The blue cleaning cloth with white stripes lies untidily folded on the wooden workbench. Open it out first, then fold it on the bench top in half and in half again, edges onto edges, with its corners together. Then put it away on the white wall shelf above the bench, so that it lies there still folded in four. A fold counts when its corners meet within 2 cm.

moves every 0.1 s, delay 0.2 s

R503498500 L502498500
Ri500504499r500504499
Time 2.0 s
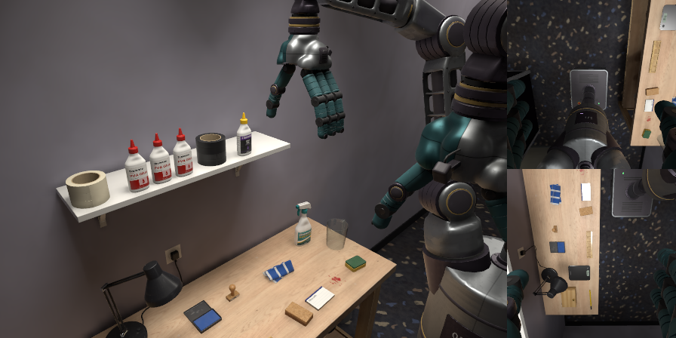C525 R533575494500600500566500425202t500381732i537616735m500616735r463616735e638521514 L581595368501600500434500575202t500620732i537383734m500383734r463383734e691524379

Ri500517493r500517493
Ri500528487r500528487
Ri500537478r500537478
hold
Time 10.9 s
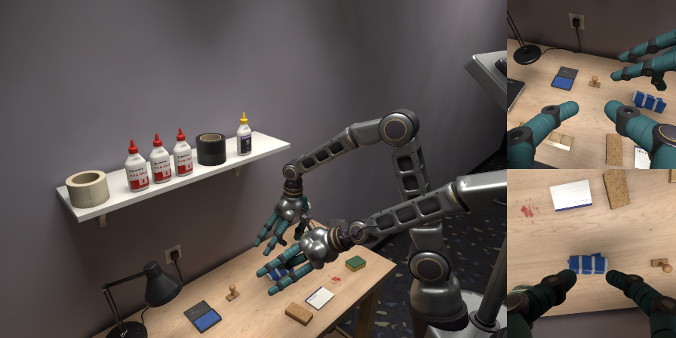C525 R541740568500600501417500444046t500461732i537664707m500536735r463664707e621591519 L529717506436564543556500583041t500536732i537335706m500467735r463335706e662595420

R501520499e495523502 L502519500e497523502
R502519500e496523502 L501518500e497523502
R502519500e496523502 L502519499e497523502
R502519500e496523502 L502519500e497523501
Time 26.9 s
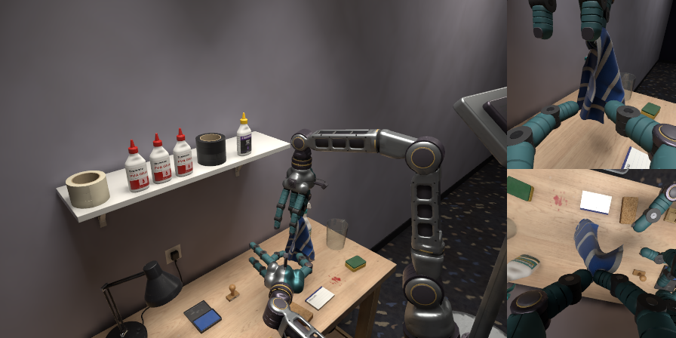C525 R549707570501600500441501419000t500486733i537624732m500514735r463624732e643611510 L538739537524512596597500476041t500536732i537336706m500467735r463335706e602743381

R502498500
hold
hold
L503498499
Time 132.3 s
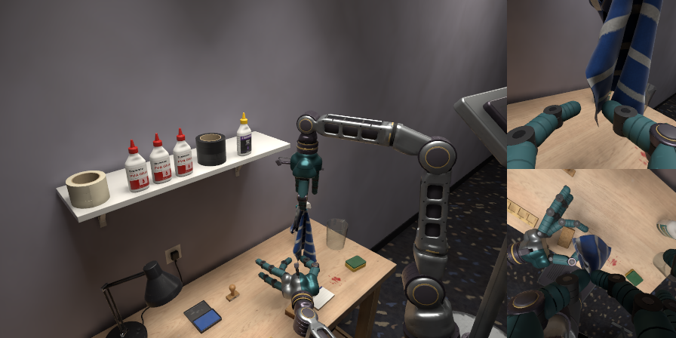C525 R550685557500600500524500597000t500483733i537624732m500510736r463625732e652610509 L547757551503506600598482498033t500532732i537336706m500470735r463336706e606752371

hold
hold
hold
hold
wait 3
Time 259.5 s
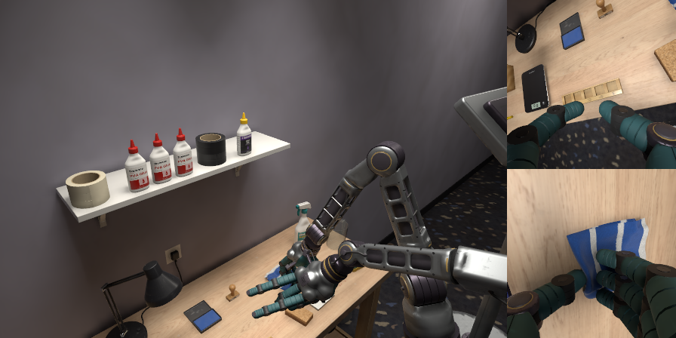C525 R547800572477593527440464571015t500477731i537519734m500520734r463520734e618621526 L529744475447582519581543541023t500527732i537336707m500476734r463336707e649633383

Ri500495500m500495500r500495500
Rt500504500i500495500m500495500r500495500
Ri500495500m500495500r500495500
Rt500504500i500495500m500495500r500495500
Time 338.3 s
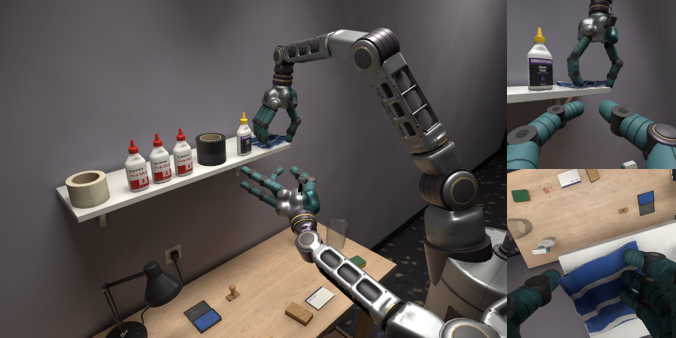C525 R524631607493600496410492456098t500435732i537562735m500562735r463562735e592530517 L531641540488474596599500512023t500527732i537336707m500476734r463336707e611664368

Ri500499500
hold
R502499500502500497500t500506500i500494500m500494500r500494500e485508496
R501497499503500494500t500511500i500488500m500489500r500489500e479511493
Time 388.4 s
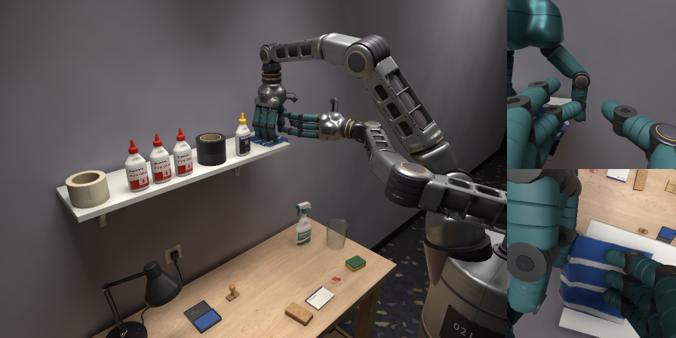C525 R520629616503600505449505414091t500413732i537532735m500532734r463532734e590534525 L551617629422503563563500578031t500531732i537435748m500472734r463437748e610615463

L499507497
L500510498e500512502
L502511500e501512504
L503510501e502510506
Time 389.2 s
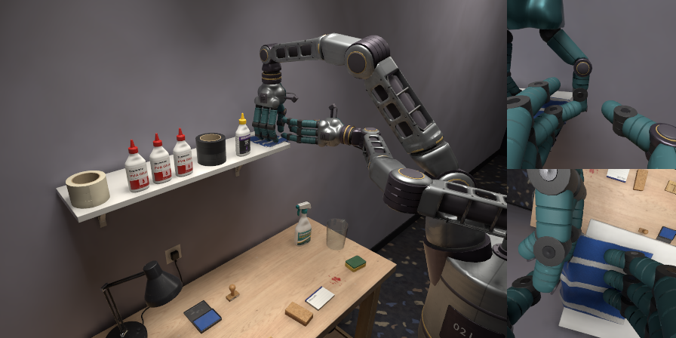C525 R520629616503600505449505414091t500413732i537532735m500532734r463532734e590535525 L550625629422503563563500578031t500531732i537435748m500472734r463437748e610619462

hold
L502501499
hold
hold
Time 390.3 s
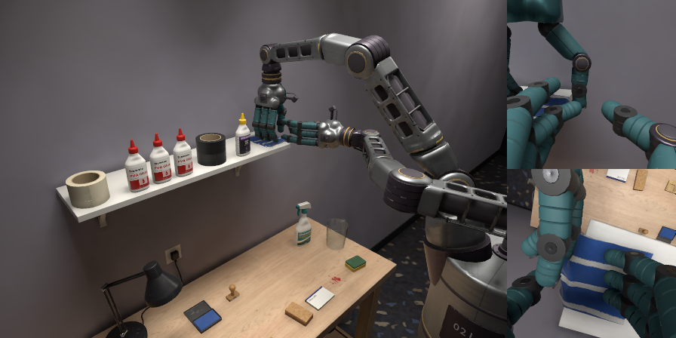C525 R520629616503600505449505414091t500413732i537532734m500532734r463532734e590535525 L550626629422503563563500578031t500531732i537435748m500472734r463437748e610619463

Le502499503
L501500499
hold
hold
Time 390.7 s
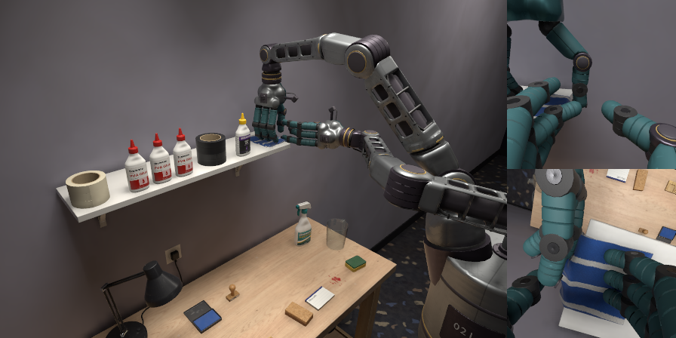C525 R520629616503600505449505414091t500413732i537532735m500532734r463532734e590534525 L550627629422503563563500578031t500531732i537435748m500472734r463437748e610616462

hold
hold
L502498499
hold
L502499499
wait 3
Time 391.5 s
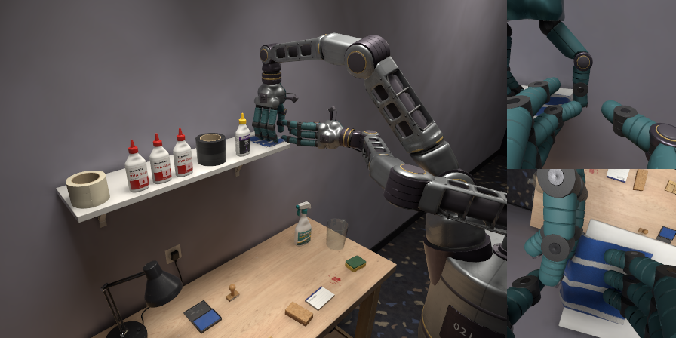C525 R520629616503600505449505414091t500413732i537532735m500532734r463532734e590534525 L550627628422503563563500578031t500531732i537435748m500472734r463437748e610616462

R501500499
R500500498
R500500497
R500500497 L502498499
R499500497500500500500
R499500496
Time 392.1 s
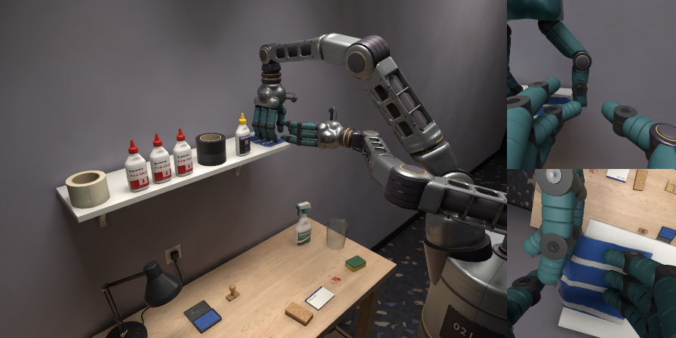C525 R519629616503600505449506414090t500413732i537531734m500532734r463532734e590535525 L550627629422503563563500578031t500531732i537435748m500472734r463437748e610616462

R499500496
R499499496
R499499496
R499500496
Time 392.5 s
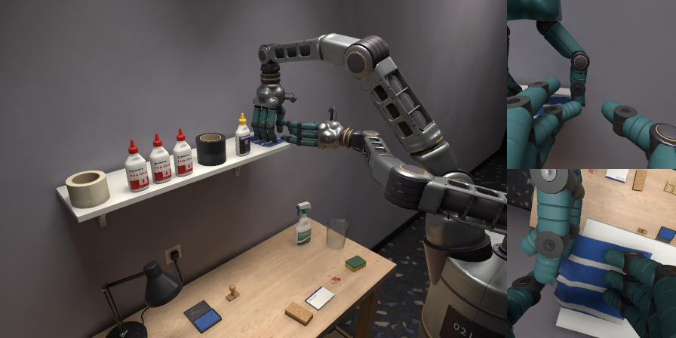C525 R519629615503600504449505414090t500413732i537531734m500532734r463532734e589535525 L550627628422503563563500578031t500531732i537435748m500472734r463437748e610616462

R499500496
R499499496
R499499496
R499500497
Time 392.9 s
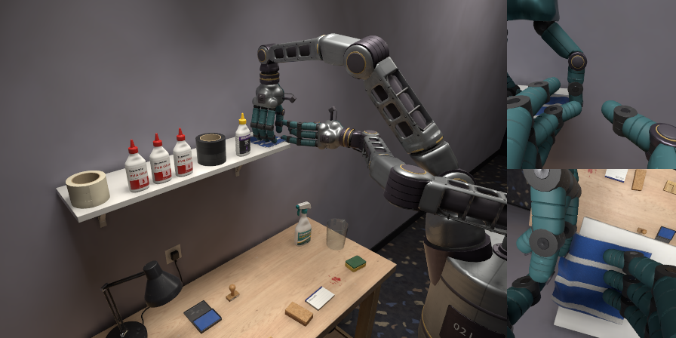C525 R518629615503600504449505414090t500413732i537530734m500532734r463532734e589535525 L550627628422503563563500578031t500531732i537435748m500472734r463437748e610616462

R499500497
R499499497
R500500497
hold
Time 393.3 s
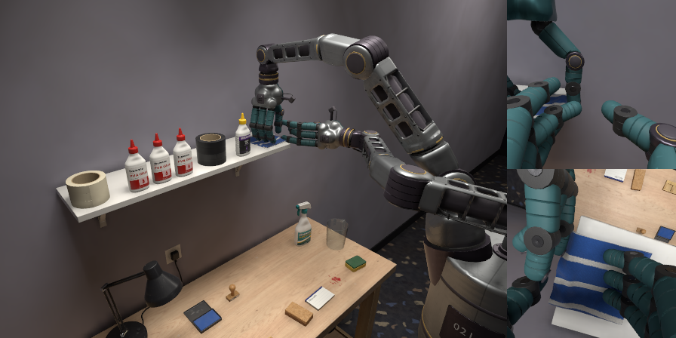C525 R517629614503600504449505414090t500413732i537531734m500532734r463532734e589535525 L550627628422503563563500578031t500531732i537435748m500472734r463437748e610616462

hold
R501499497
R500499497
R499500496
R499500497
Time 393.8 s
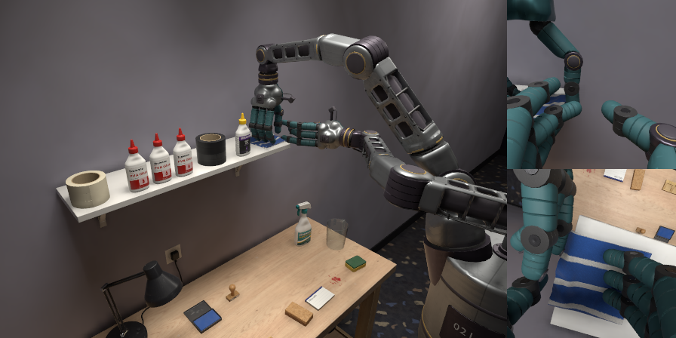C525 R516629613503600504449505414090t500413732i537530734m500532734r463532734e589535525 L550627628422503563563500578031t500531732i537435748m500472734r463437748e610616462

R499499497
R500499497
R500500497
R500500497
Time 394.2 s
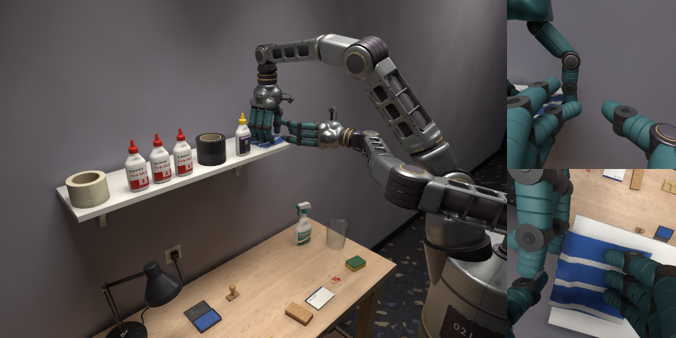C525 R515629613503600504449505414090t500413732i537531734m500532734r463532734e588535524 L550627628422503563563500578031t500531732i537435748m500472734r463437748e610616462

R499499496
R499500496
R499500497
R500499497
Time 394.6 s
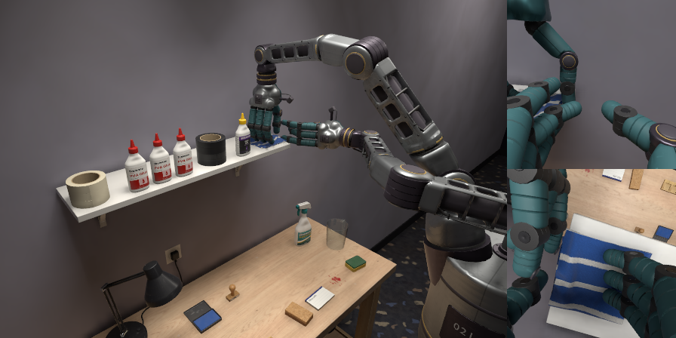C525 R514629612503600504449505414090t500413732i537531734m500532734r463532734e588535524 L550627628422503563563500578031t500531732i537435748m500472734r463437748e610616462

R500500497
R500500496
R499499496
R499499496
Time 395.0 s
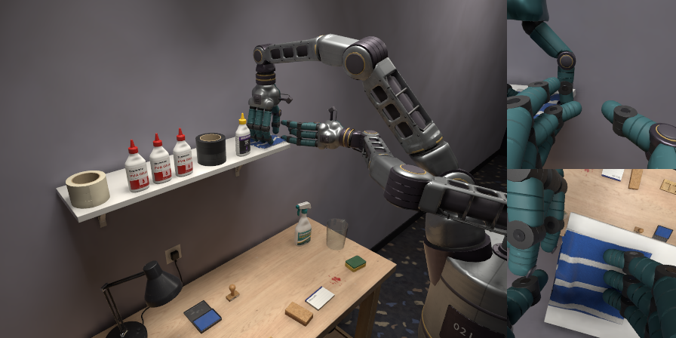C525 R513629611503600504449505414090t500413732i537531734m500532734r463532734e588535524 L550627628422503563563500578031t500531732i537435748m500472734r463437748e610616462

R499500497
R499500497
hold
hold
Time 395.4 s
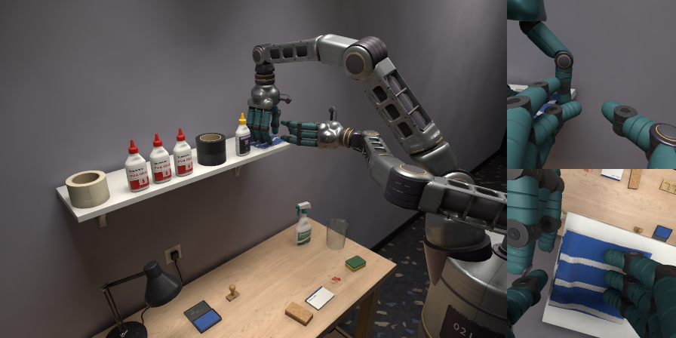C525 R513629610503600504449506414090t500413732i537531734m500532734r463532734e587535524 L550627628422503563563500578031t500531732i537435748m500472734r463437748e610616462

hold
L508498502
L514498503
L522497498
L526496491
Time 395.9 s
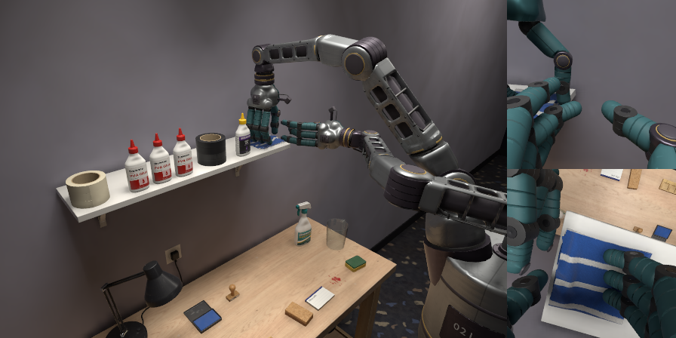C525 R512629610503600504449505414090t500413732i537531734m500532734r463532734e587536524 L550627629422503563563500578031t500531732i537435748m500472734r463437748e610616462

L530496485
L532496481e497498493
L533496480e497501494
L531496482
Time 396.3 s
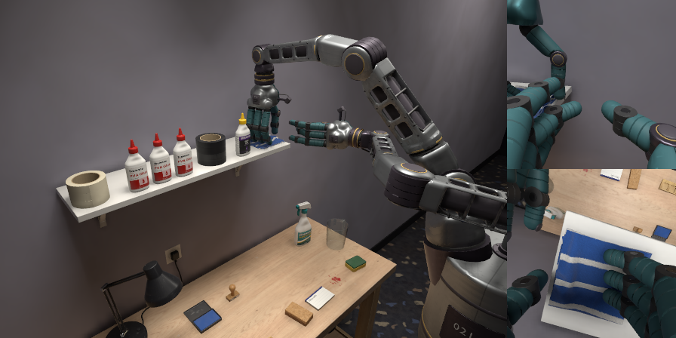C525 R512629610503600504449505414090t500413732i537531734m500532734r463532734e587536524 L560626626423503563563500577031t500531732i537435748m500472734r463437748e609614460

L520497489
hold
L501499500
hold
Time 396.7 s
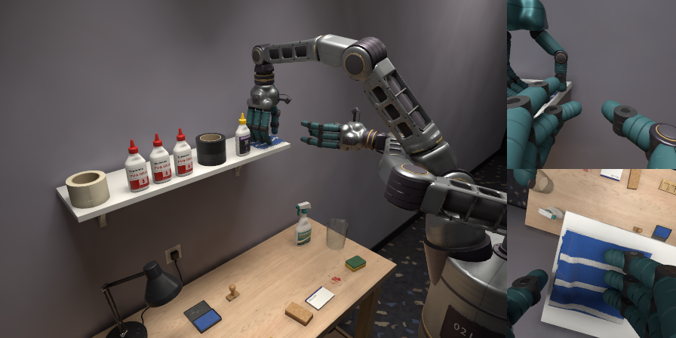C525 R512629610503600504449505414090t500413732i537531734m500532734r463532734e587536524 L572625618423503564564500577031t500531732i537435748m500472734r463437748e608613456

hold
hold
L504504484500502500500
L506510468500505500500
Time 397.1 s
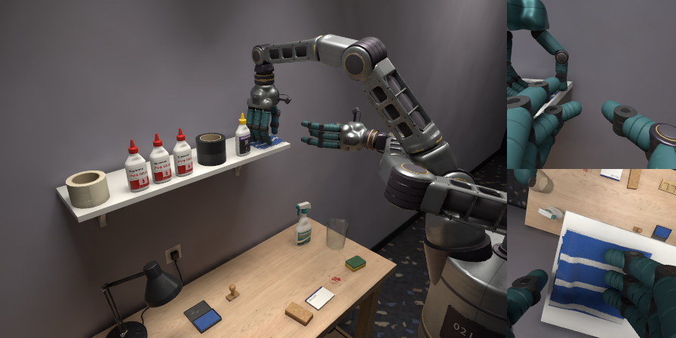C525 R512629610503600504449505414090t500413732i537531734m500532734r463532734e587536524 L572625618422503563563500578031t500531732i537435748m500472734r463437748e608613457

L505512457500506500500e482512452
R501499497 L504511460500506500500
L503507475
R502500499 L502502492500501500500
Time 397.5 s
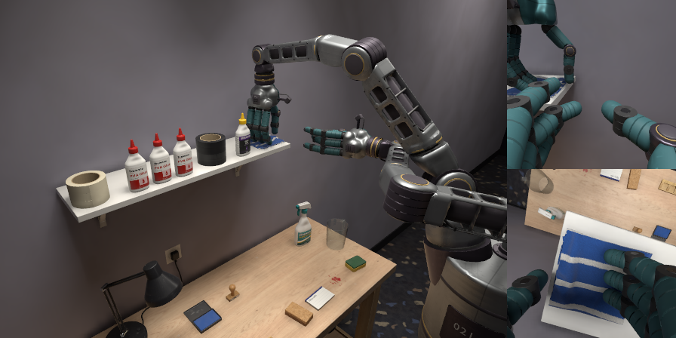C525 R512629610503600504449505414091t500413732i537531735m500532734r463532734e587536524 L574630606427503568568500573031t500531732i537435748m500472734r463437748e603615444

hold
R504500502 L503499503
hold
R502500499
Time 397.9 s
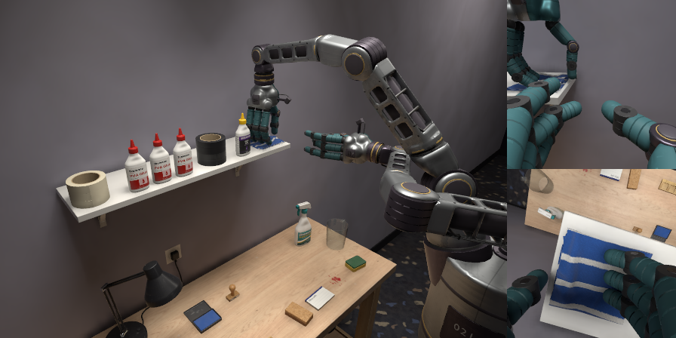C525 R512629610503600504449505414091t500413732i537532735m500532734r463532734e587536524 L574631602428503570570500572031t500531732i537435748m500472734r463437748e601617436

L501498498
L501498498
hold
L502498500
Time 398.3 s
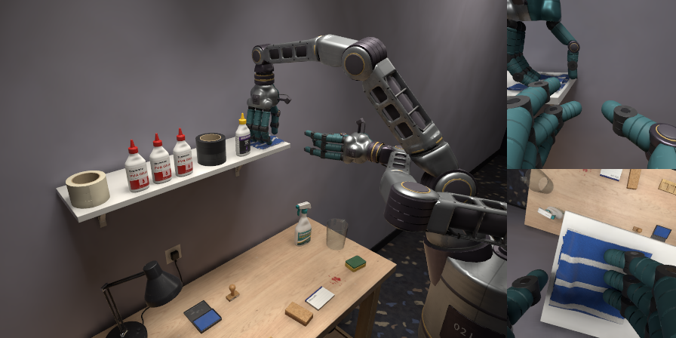C525 R512629610503600504449505414091t500413732i537532735m500532734r463532734e587536524 L574631602428503569569500572031t500531732i537435748m500472734r463437748e601617437

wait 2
Lt500504502i500498499m500496502r500498499
Lt500525508i500484498m500475507r500484498
Lt500554508i500470494m500447508r500465493
Lt500574501i500459490m500440503r500454488
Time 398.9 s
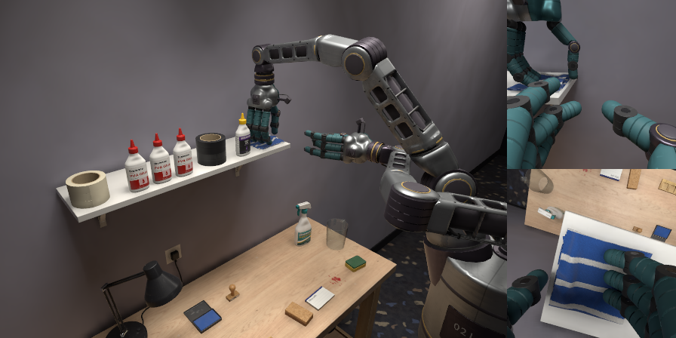C525 R512629610503600504449505414091t500413732i537532735m500532734r463532734e587536524 L574631602428503569569500572035t500533732i537435748m500470735r463436748e601617436

Lt500563495i500470492m500446497r500464490
Lt500540493i500474491m500461492r500476492
Lt500521494m500473493
Lt500512496
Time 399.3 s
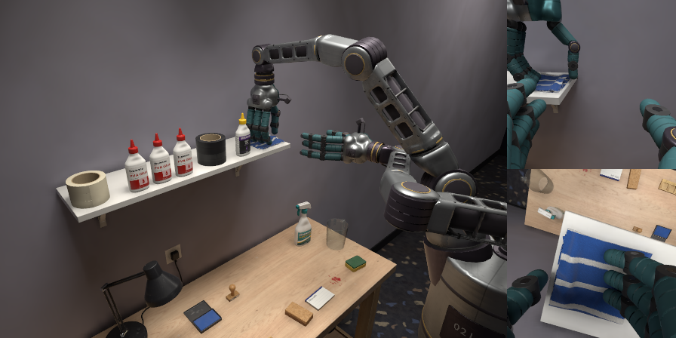C525 R512629610503600504449505414091t500413732i537532735m500532734r463532734e587536524 L574631602428503569569500572172t500604737i537395739m500404740r463391737e601617436

Lt500509497m500493498
hold
L499499497501500499500t500492499i500503500m500504500r500503500
L490500485505501494500t500487500i500509500m500510500r500509500
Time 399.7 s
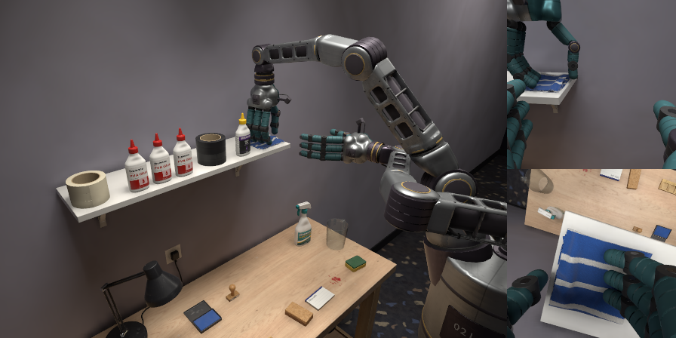C525 R512629610503600504449505414091t500413732i537532735m500532734r463532734e587536524 L574631602428503569569500572202t500619732i537383735m500384734r463384735e601617436

L480501472509501489500t500488500i500512500m500512500r500511500
L474502464511502486500t500491500i500511500m500511500r500510500e492527456
Re494507502 L473502464511502486500t500493500i500511500m500511500r500510500e494526455
L473502466511502486500t500494500i500511500m500511500r500510500e496512455
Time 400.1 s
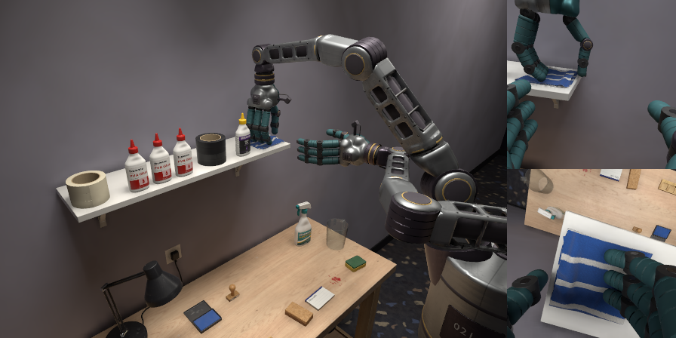C525 R512629610503600504449505414091t500413732i537532735m500532734r463532734e587536524 L568632594429505570569486571185t500608732i537394735m500395735r463394735e599620429

Re493502500 L474501470511501487500t500495500i500511500m500511500r500510500e498505461
L478502476511501487500t500494500i500511500m500511500r500510500e500511470
L483505482510500487500t500493500i500511500m500512500r500510500e500512479
R503499501e495504501 L484498486511499488500t500492500i500511500m500512500r500510500e501507485
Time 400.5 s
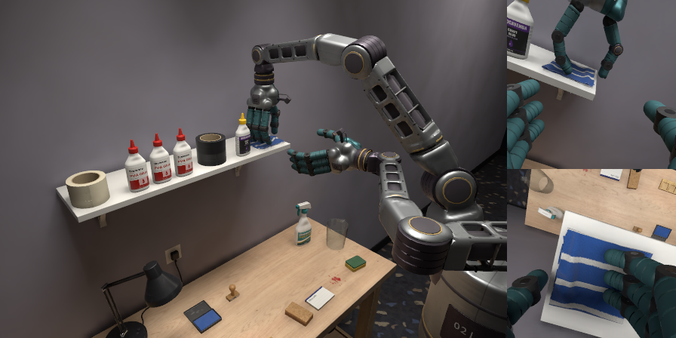C525 R512629610503600504449505414091t500413732i537532734m500532734r463532734e587535524 L556633581432508573565461565164t500601732i537407735m500408735r463406735e597626410

L486500487511499487500t500492500i500511500m500512500r500510500e501509487
L485499487512499488500t500491500i500511500m500512500r500510500e501511487
Re494504501 L486503487511499487500t500491500i500511500m500512500r500511500e501509489
L485501487511499488500t500490500i500511500m500512500r500511500e502512489
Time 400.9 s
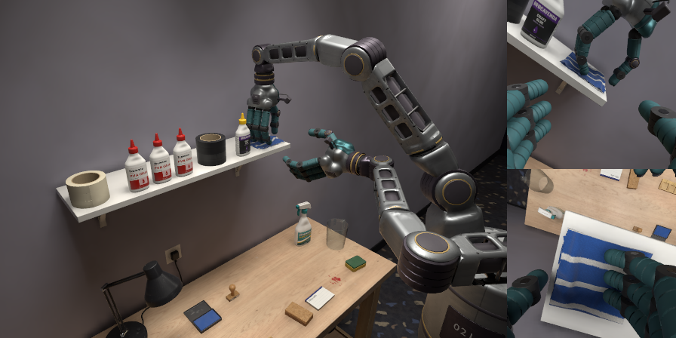C525 R512629610503600504449505414091t500413732i537532735m500532734r463532734e587536524 L549634575433509574554438557141t500592733i537421735m500422735r463418735e598631401

L485498487512499488500t500490499i500512500m500512500r500511499e502509489
R503500499 L485503487512499487500t500489500i500512500m500512500r500511500e502506488
L485501488512499487500t500489500i500512500m500512500r500512500e501500491
L484499488511499488500t500489500i500512500m500512500r500512500e501500492
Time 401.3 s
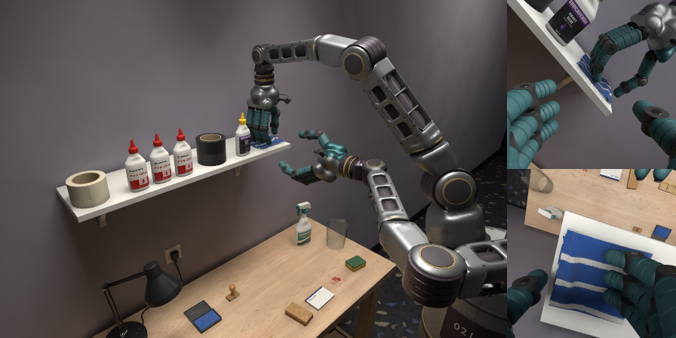C525 R512629610503600504449505414091t500413732i537532735m500532734r463532734e586535524 L542635569434509574540420545117t500581732i537434735m500437735r463431735e599635394

L484502489510499488500t500489500i500512500m500512500r500512500e502509492
L482498489511499488500t500489500i500512500m500512500r500512500e502508494
L480500490511499487500t500489500i500512500m500512500r500512500e501503497
L477503491511498487500t500488500i500513500m500512500r500512500e501509498
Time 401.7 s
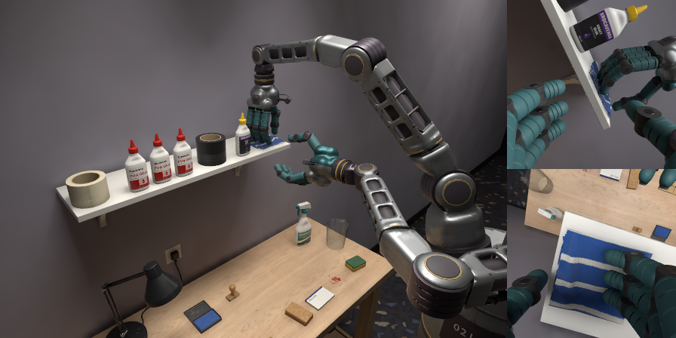C525 R512629610503600504449505414091t500413732i537532735m500532734r463532734e587536524 L534636565434509575523408531090t500569732i537448735m500451735r463445735e600637389

L476500493512498488500t500488500i500513500m500512500r500513500e500507502
L475500494512498487500t500488500i500513500m500512500r500513500e500504502
L478500494510498488500t500487500i500511500m500505500r500513500e500506504
L488499496506499493500t500487500i500506500m500505500r500511500e500505504
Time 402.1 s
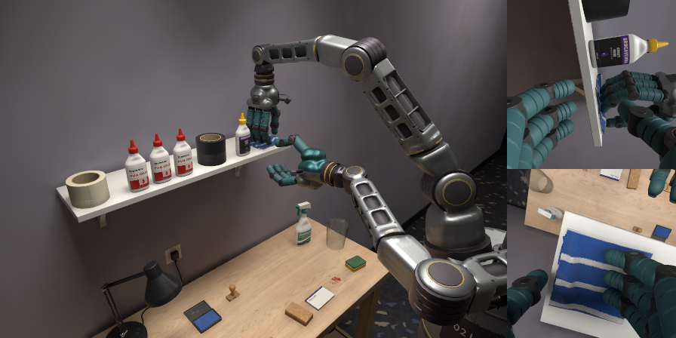C525 R512629610503600504449505414090t500413732i537532734m500532734r463532734e587536524 L524637562434509575503401514063t500556732i537463735m500465735r463460735e600640387

L498500498t500487500i500504500m500503500r500506500e500503502
Lt500487500r500504500
Lt500487500
L503498501t500498499i500502499m500502499r500502499
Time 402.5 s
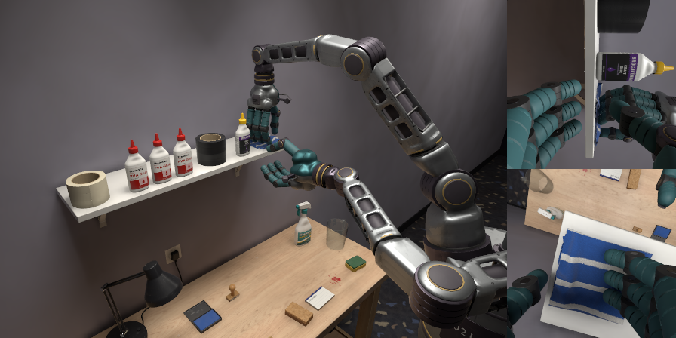C525 R512629610503600504449505414091t500413732i537532735m500532734r463532734e587536524 L518637560435509575494400506042t500542732i537472735m500471735r463471735e600641386

Lt500498500i500500499m500501500r500501500
R502496501 Lt500499500
R502490503 Lt500495499i500501500m500501500r500501500
R498489512501498500500 Lt500492498i500502500m500502499r500503499
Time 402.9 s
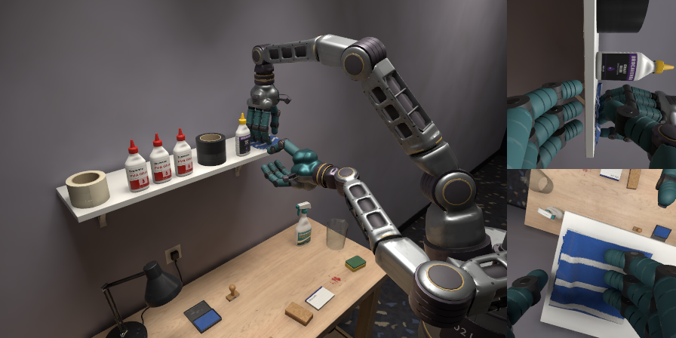C525 R512629610503600504449505414091t500413732i537532735m500532734r463532734e587536524 L519637560434509575494400507034t500535732i537473734m500473734r463473734e600641387

R492492524501495500500 Lt500497500i500500501m500499500r500499500
R490499527500495500500 Lt500499500i500499500m500501500r500500499
R491503522500496500500 Lm500499501r500498501
R496505512 Li500499500r500499500
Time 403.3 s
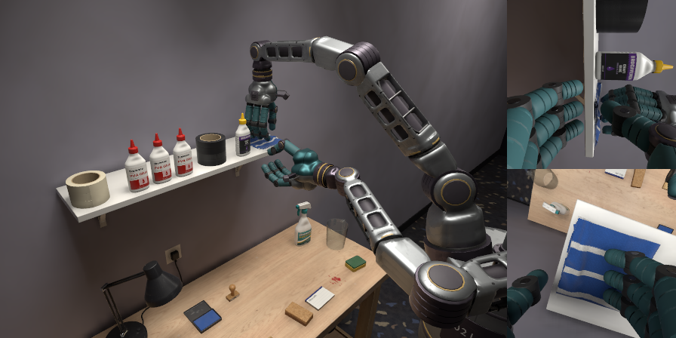C525 R509626616503600505452506412091t500413732i537533735m500532734r463532735e583540527 L519637560434509575494400507028t500530731i537474734m500474734r463474734e600641387

R501505504 Lm500499500
R506503495
R510499490
R512500488
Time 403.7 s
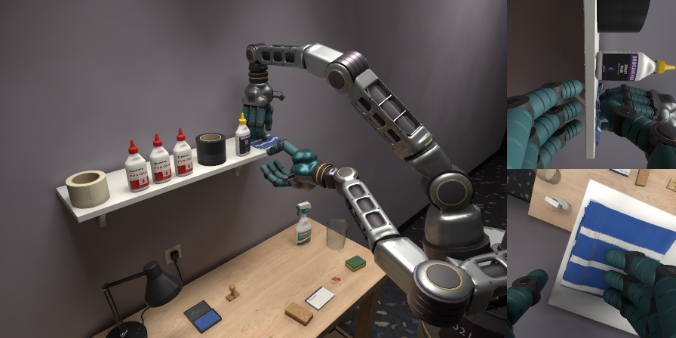C525 R507629621504600504455505411091t500413732i537533735m500532734r463532734e578547532 L518637561434509575494400507029t500530732i537473734m500473735r463473734e600641387

R512500489
R511500488
R511499488
R512499488
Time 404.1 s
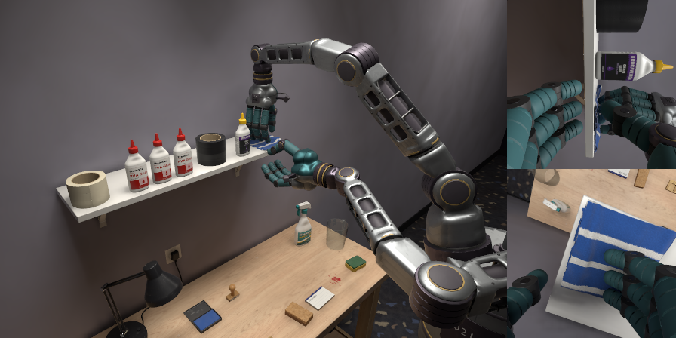C525 R511629616503600505454506411091t500413732i537532735m500532734r463532734e583540528 L519637560434509575494400507029t500530732i537473734m500473734r463473734e600641387

R512500488
R510499490
R506499494
hold
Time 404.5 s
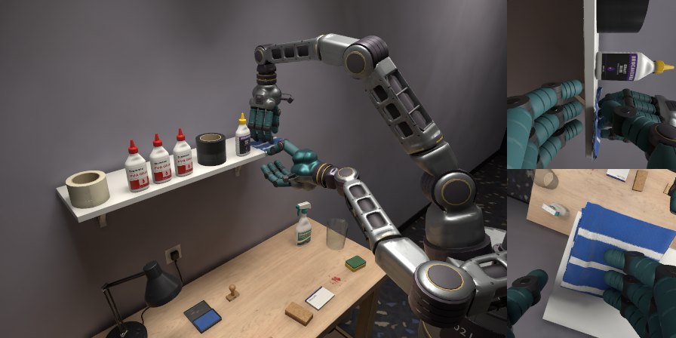C525 R514629612502600505454506411090t500413732i537531734m500532734r463532734e589535524 L519637560434509575494400507029t500530732i537473734m500473734r463473734e600641387

hold
L501498501
R502494500 L500498507
R503489500500502500500 L499498514e496491517
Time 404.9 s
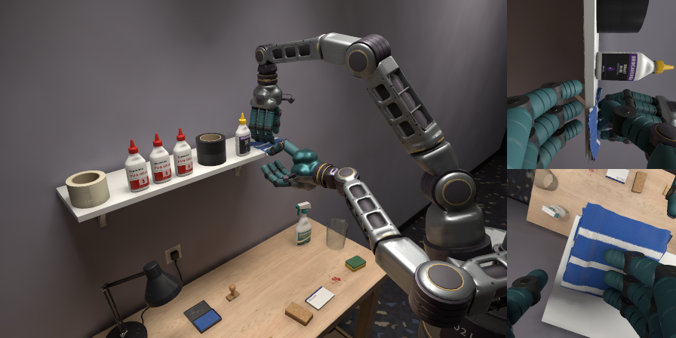C525 R515629611503600505455506411090t500413732i537531735m500532734r463532734e590534524 L519637560434509575494400507029t500530732i537473734m500473734r463473734e600641387

R503490500500508500500 L498498519e495483521
R504494500500514500500 L498497518e496487520
R504497499500517500500 L498496515e497493519
R504498498500517500500 L498496510e498497515
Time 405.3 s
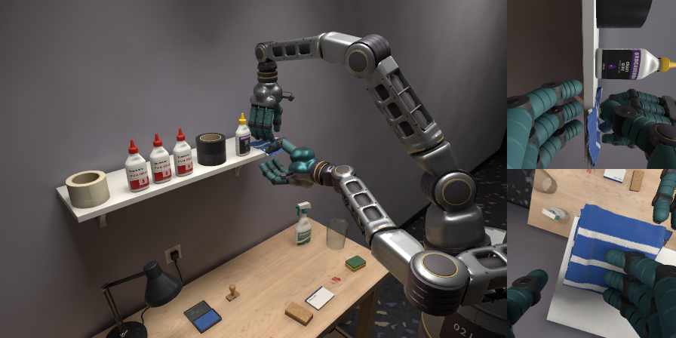C525 R515627611503600505448506415091t500413732i537533735m500532734r463532735e590534524 L517637566434509575494400507029t500530732i537473734m500473734r463473734e599638391

R504497498500517500500 L499493505e498495512
R505498498500517500500 L501493502
R505498498500517500500 L502492501
R505498499500515500500 L502491501
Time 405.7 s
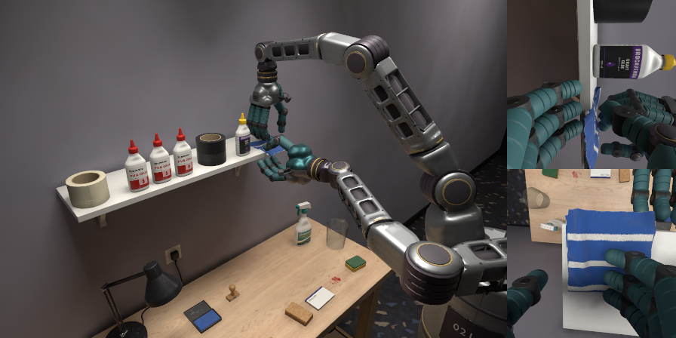C525 R516627611504600504428506431091t500413732i537533735m500532734r463532735e589534523 L515636570434509575494400507029t500530732i537473734m500473734r463473734e598635396

R504501499500511500500 L502492500
R504503499500507500500 L502492500
R503505499 L502492500
R503505499500501500500 L503493500
